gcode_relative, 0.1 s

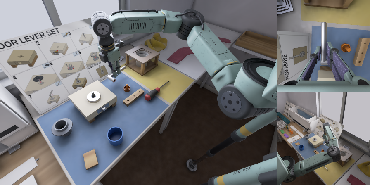R 743 111 71, 2 -15 -99, -100 -8 -1, 16. Base. Camera 302 421 504, 44 -50 -75, -72 -69 4

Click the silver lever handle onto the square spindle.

G91 G1 X-5.0 Y9.8 Z15.5 A0.4 B0.0 C3.6 S0.0
